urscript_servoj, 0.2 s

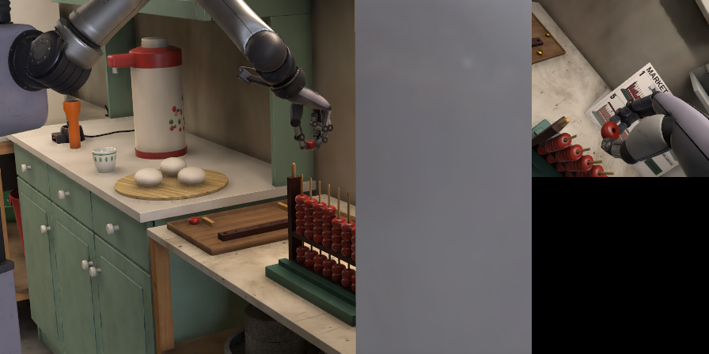R joints 148 32 -77 93 -103 53 76, 269 -607 275, 0 1 -100, 93 -37 0, 16, tips 12 24 104, 20 55 105, 5 52 105, -8 37 47. Torso joints 829. Base. Camera -1053 -1510 628, 77 59 -25, 60 -80 -3
servoj([2.5904, 0.5649, -1.3433, 1.6191, -1.7981, 0.9331, 1.3267])
rq_move(203)
set_thumb([0.012, 0.024, 0.104])
set_index([0.020, 0.055, 0.105])
set_middle([0.005, 0.052, 0.105])
set_ring([-0.008, 0.037, 0.047])
set_torso([0.829])
set_base([0.000, 0.000, 0.0000])

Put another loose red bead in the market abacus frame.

servoj([2.5682, 0.6863, -1.3951, 1.4491, -1.8097, 0.9687, 1.3981])
rq_move(248)
set_thumb([0.014, 0.035, 0.101])
set_index([0.019, 0.046, 0.102])
set_middle([0.005, 0.049, 0.103])
set_base([0.000, 0.000, 0.0001])
